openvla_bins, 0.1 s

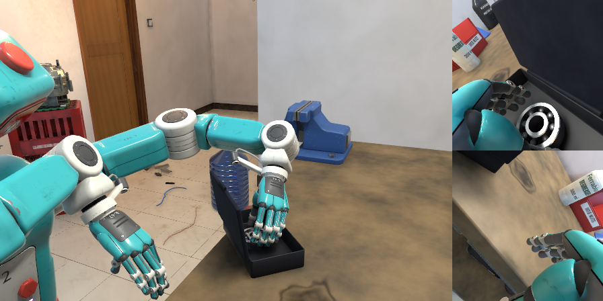R -112 161 472, 3 94 33, 89 12 -44, 63, tips 10 -8 81, 14 69 82, 3 70 83, -8 70 80, -19 69 68. L 44 130 599, -35 92 18, -9 -22 97, 56, tips 9 1 82, 14 -64 83, 2 -64 83, -8 -64 80, -18 -64 70. Camera 347, -4 -94 -33

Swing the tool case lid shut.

128 128 128 128 128 128 255 128 128 128 128 128 128 128 128 128 128 128 128 128 128 128 128 125 127 128 128 128 224 128 128 128 128 128 128 128 128 128 128 128 128 128 128 128
